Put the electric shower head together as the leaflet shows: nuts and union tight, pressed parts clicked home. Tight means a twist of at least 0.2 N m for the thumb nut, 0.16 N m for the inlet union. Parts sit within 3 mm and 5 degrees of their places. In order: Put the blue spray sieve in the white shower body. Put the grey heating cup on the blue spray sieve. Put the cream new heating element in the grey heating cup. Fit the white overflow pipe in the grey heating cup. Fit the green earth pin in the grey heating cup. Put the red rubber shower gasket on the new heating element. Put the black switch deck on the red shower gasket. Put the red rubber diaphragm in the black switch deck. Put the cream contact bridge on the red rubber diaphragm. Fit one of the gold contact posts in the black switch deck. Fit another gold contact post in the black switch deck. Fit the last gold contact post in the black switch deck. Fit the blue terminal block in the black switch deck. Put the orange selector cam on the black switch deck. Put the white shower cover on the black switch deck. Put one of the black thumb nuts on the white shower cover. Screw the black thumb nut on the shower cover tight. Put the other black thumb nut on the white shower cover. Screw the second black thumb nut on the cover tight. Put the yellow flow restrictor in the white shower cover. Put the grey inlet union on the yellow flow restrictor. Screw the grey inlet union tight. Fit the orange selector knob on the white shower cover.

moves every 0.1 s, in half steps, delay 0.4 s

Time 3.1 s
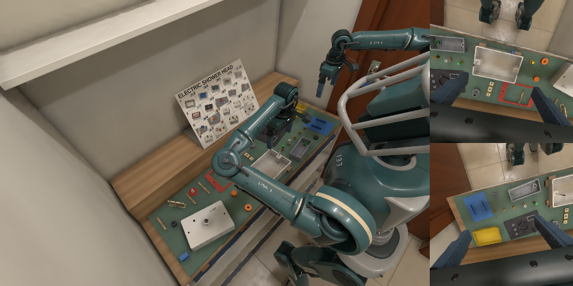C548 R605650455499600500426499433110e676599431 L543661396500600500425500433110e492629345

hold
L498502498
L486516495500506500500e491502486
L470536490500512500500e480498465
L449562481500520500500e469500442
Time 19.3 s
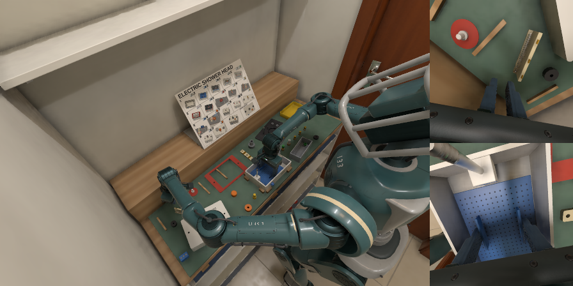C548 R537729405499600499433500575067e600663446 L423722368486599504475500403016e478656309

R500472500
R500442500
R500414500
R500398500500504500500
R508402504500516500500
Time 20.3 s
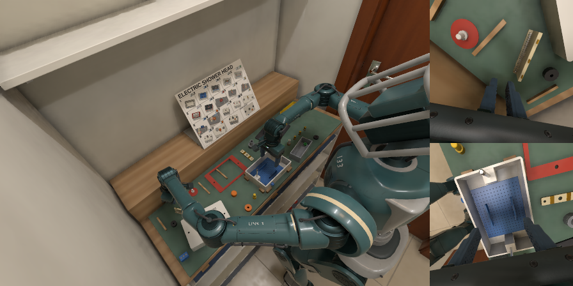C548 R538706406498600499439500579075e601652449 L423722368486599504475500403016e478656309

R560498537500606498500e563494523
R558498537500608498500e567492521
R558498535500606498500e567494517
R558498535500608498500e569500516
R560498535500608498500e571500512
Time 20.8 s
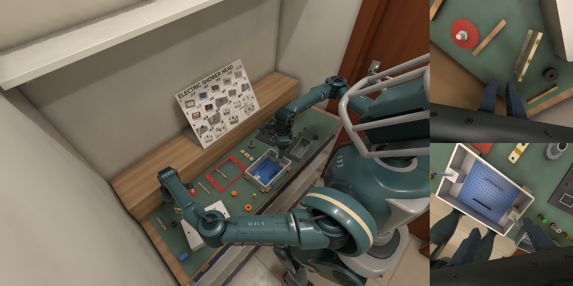C548 R550700414498600500511501599075e613648454 L423722368486599504475500403016e478656309

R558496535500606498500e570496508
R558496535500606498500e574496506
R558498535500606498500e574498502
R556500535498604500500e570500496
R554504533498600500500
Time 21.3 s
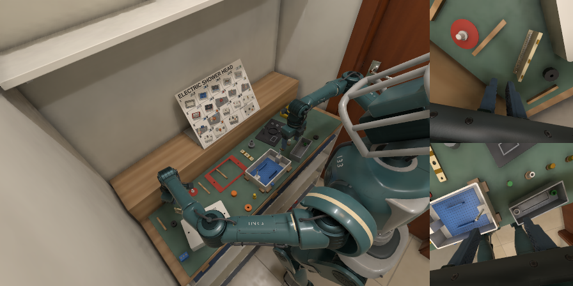C548 R566699423499600501588501547075e631647459 L423722368486599504475500403016e478656309

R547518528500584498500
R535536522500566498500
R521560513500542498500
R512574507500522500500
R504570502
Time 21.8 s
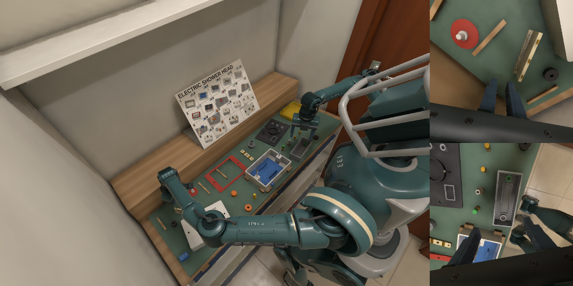C548 R580700433499600501591501458075e651647458 L423722368486599504475500403016e478656309

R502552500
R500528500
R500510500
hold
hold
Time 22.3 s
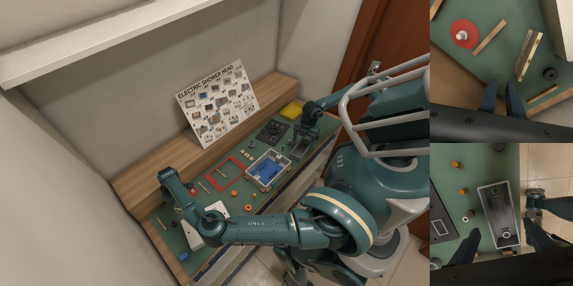C548 R584715435500600501577501436075e657653457 L423722368486599504475500403016e478656309

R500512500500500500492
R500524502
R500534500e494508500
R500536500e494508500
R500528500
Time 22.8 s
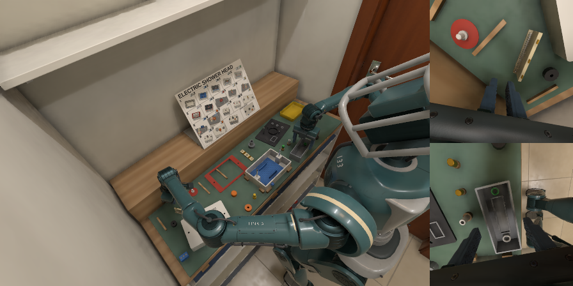C548 R584718435499600501577501436074e657655457 L423722368486599504475500403016e478656309

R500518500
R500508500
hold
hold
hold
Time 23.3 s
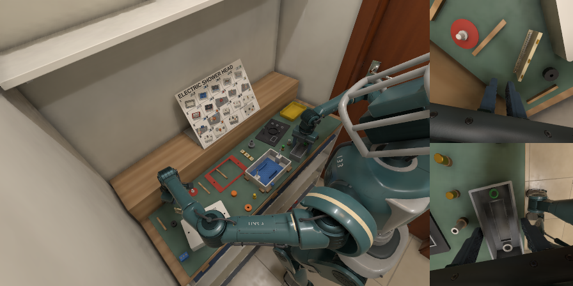C548 R584726435500600501577501436067e656657457 L423722368486599504475500403016e478656309

R500500500500500498460
R500500500500500498460
R500500500500500500460
R500500500500502500490
R500484500500500500490
R500454500500500500490
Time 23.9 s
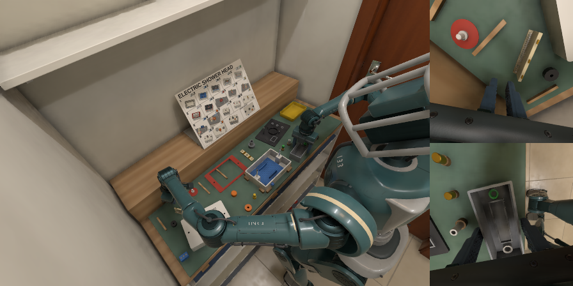C548 R584727435500600501577501436062e656658457 L423722368486599504475500403016e478656309

R498420500
R498396500500500500500
R494392498500490500500
R486404491500474500500e482458505
R473426483500452500500e464464506 Le500500500
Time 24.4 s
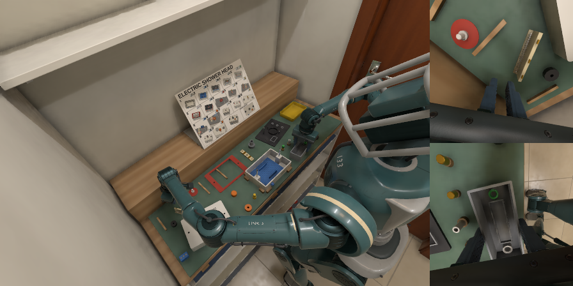C548 R584723435500600501577501436057e656656457 L423722368486599503475500403016e478656309

R457450476500426500500e447476509
R448470469500406500500e430486506
R442480465500394500500
R440486461500390500500
R438484463498388502500
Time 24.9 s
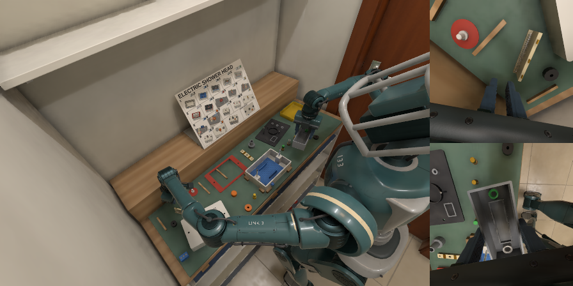C548 R582698433499600501587501451057e654646458 L423722368486599504475500403016e478656309

R438486461498388502500
R438486461500388502500
R438486461500388502500e425488484
R438486463500386502500
R438484463500386502500
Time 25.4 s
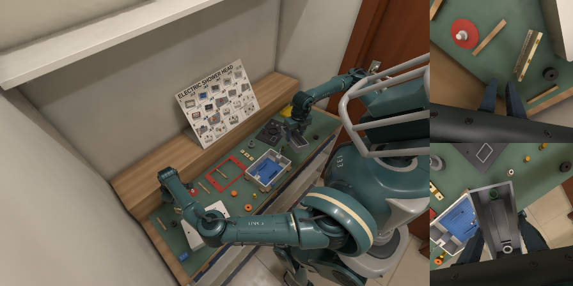C548 R567692424500600500591500540057e634644459 L423722368486599504475500403016e478656309

R438486463500388500500
R440490463500392500500
R444498465500398502500
R455516472500416502500
R467542480500440502500
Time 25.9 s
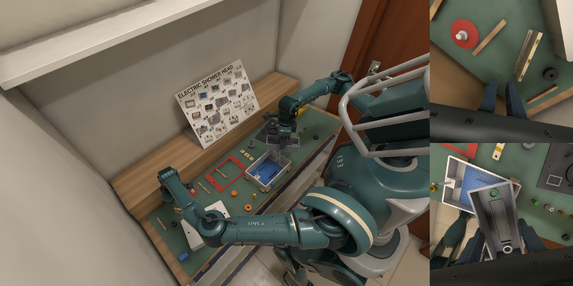C548 R551688414500600500514500599057e615643455 L423722368486599503475500403016e478656309

R481570489500464502500
R492590496
R500590500500496500500
R502574500
R500546500
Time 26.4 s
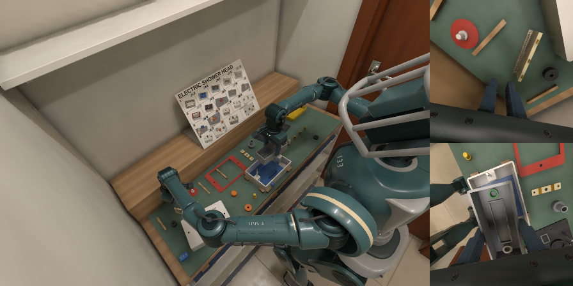C548 R538691405500600500438500579057e600645448 L423722368486599504475500403016e478656309

R500520500
hold
hold
hold
hold
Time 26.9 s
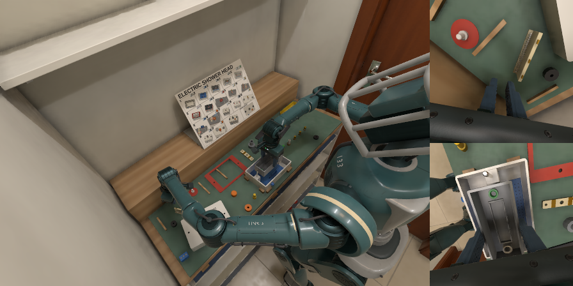C548 R537710405500600500433500574057e600655447 L423722368486599504475500403016e478656309

R500502500
R500508500
R500524500
R500536500
R500540500
R502536500
R500526500502500502500
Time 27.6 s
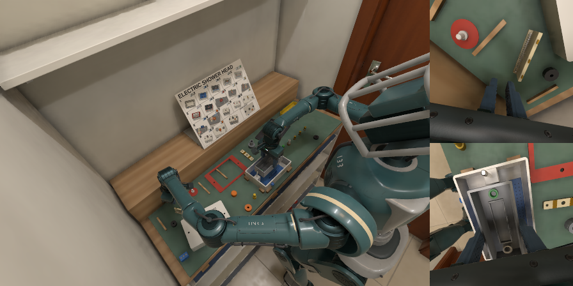C548 R537712405500600500433500574057e600656447 L423722368486599504475500403016e478656309

R500516500
R500506500
hold
hold
R500504500
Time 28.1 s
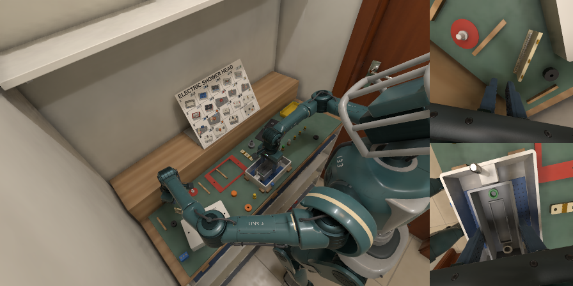C548 R537721405500600500433500574057e600660447 L423722368486599504475500403016e478656309

R500510500
R500516500
R500516500
R500510500
hold
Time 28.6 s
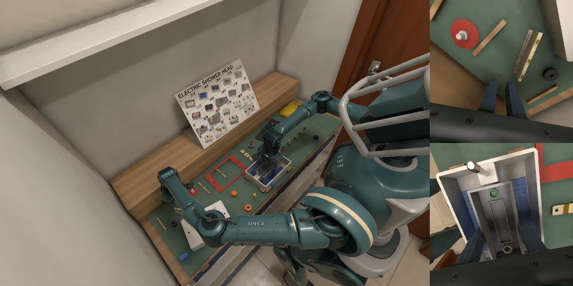C548 R537722405499600501433499574057e600661447 L423722368486599504475500403016e478656309

hold
R500502500500500500514
R500502500500500500509
hold
hold
R502484502 L506490492500500498500
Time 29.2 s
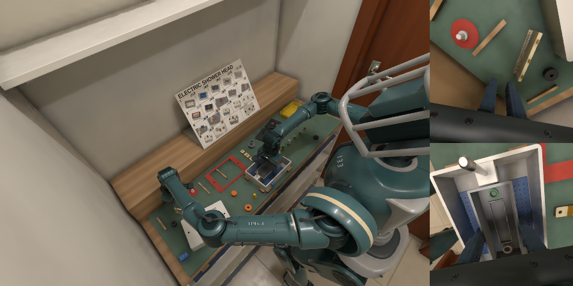C548 R537724405499600501433499574057e600662446 L423722368486599504475500403016e478656309

R502458502 L519474481498502492500
R515440519500506500500 L534474462497504486500
R538438546500514500500 L547494446495506482500
R562446573500524500500 L545514450495504482500
R575456590500528500500 L528524471
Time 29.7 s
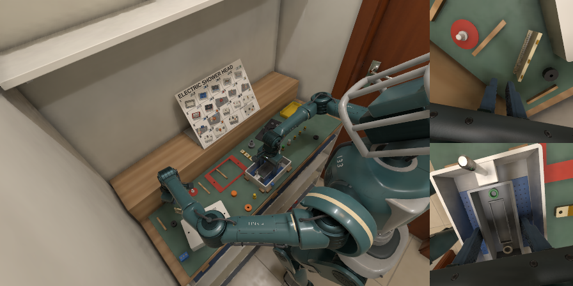C548 R537724405500600501433499574066e600662447 L423721367487599503475500403016e478656308

R581462596498532500500 L511520491
R583464598498532498500 L502512498
R583464598500532498500
R583464598500532498500
R577470594500530500500e598480501
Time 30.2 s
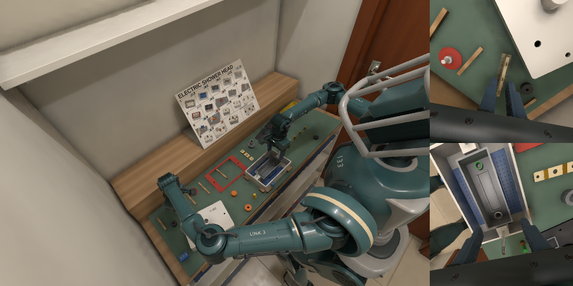C548 R548710419499600501445499583066e616654455 L432721357499600501472500404016e478655298

R570480584500526498500e582484496
R551496563502520498500e558492495
R526514533
R507520510500504500500
hold
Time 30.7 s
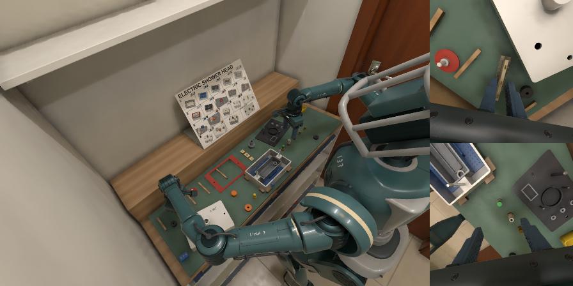C548 R569700444499600500470500595066e645650459 L433722357499600500472500404016e479656298

hold
R500500500
hold
L500508500
L500520502500500498500
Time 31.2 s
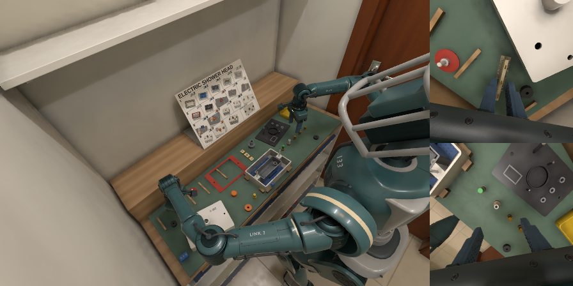C548 R577702453500600500480499598066e653650458 L433722357499600500472500404016e479656298

L500528502e499504510
L500524502
L500514500
hold
L500502498
hold
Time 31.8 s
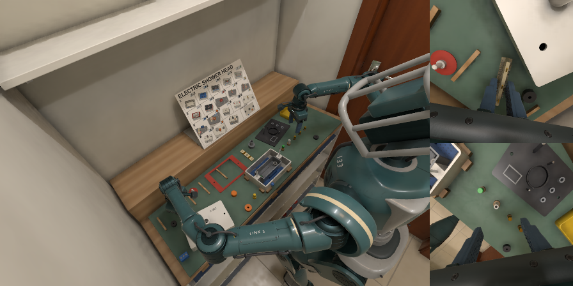C548 R577702453500600501479499598066e653650458 L433726357500600500472500404016e479657299

hold
hold
L500500500500500500484
hold
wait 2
L500494500
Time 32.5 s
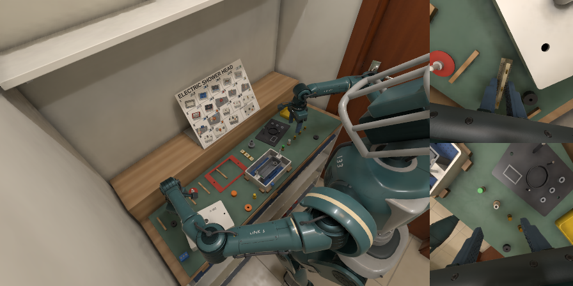C548 R577702453500600501479499598066e653650458 L433727357500600501472500404016e479657299

L500468500
L502438502
L518418509500496500500
L537416518500490500500
L566432531500482500500
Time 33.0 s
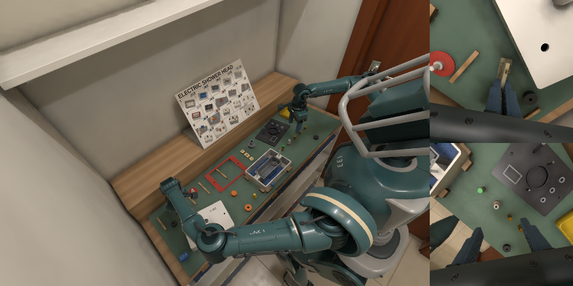C548 R576702453500600501479499598066e653650458 L433727357500600500472500404005e479657299

L594454545500474498500
L615470554498470498500
L625476559500466498500
L629478559500464498500e497488526
L629478559500464498500
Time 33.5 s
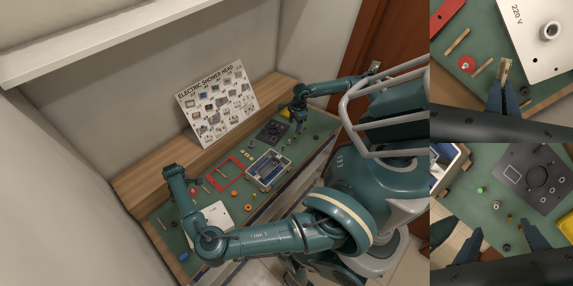C548 R577702453500600501479499598066e653650458 L443708362499600501481501402005e478651295

L629480559500464498500
L629480561500464498500
L627478561500464498500
L627478561500466500500
Re500502500 L627480559500466500500e513484591
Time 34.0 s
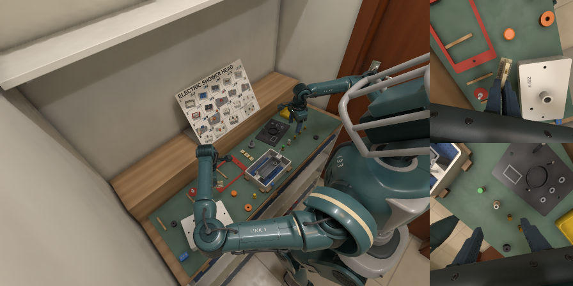C548 R577702453500600501479499598066e653649458 L475702376499600500512500401005e478648300

L627480559500464498500
L625480559500464498500
L623484556502466500500
L608498550502470500500
L588518541500474500500
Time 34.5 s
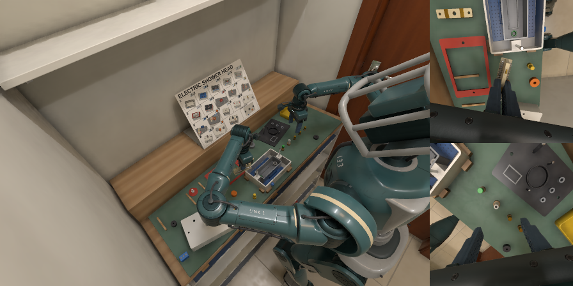C548 R576702453500600501479499598066e653650458 L508696392499600500542500409005e479646320

L555550527500482498500
L529578514
L510596505502496498500
L502600500
L500586500500500500500
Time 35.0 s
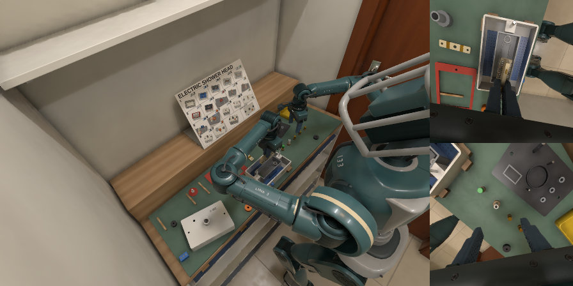C548 R577702453500600501480499598066e653650458 L535696405499600500564500423005e489644344

L500562500
L500532500
hold
hold
hold
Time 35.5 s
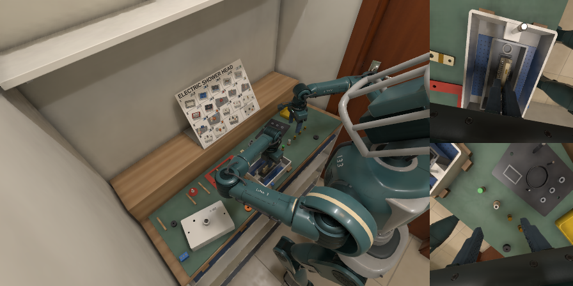C548 R576702453500600501479499598066e653650458 L538719406500600500566500425005e491656347

hold
L500500500
L498502500
L498506502500500502500
L498510502
L500514500e502498504
L500518500
L500516500
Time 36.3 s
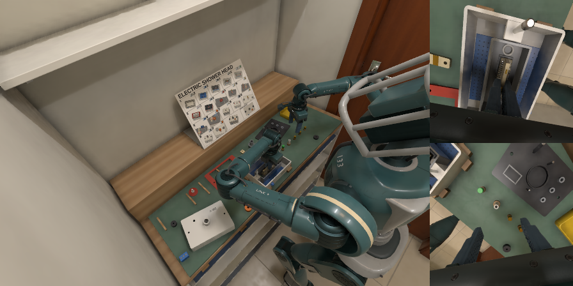C548 R577702453500600501480499598066e653650458 L537722406500600500566500425005e491658347

L500512500
L500512500
hold
hold
L500504500
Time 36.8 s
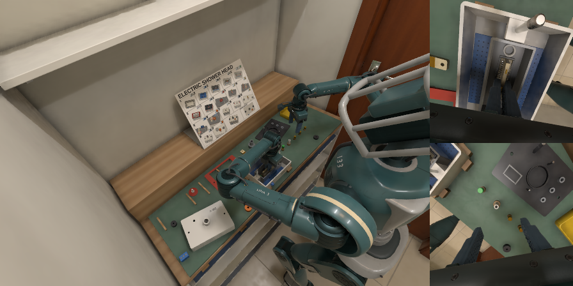C548 R577702453500600501479499598066e653650458 L537725406499600500566501425005e492659348

L500496500
L500494500
hold
hold
hold
L500502500
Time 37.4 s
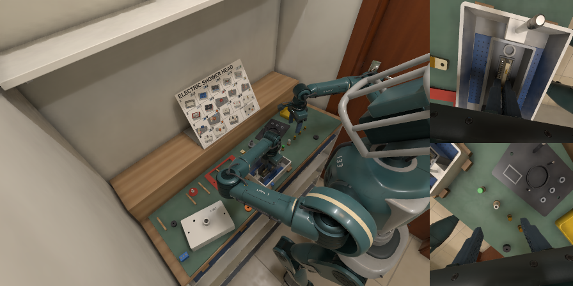C548 R577702453500600501479499598066e653650458 L537725406499600500566500425005e492659348

L500506500
hold
hold
hold
hold
R500500500500500500460 L500502500500500500515
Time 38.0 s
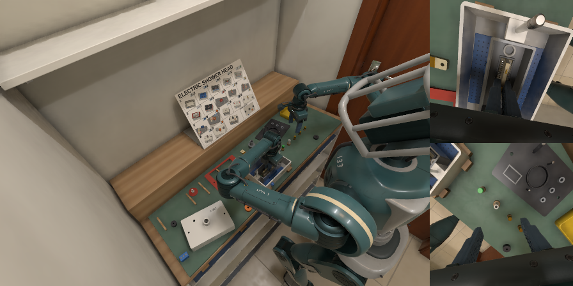C548 R577702453500600501479499598066e653650458 L537725406500600500566501425005e492659348

R500500500500500500460 L500502500500500500509
R500500500500500500460
R500500500500500500466
hold
hold
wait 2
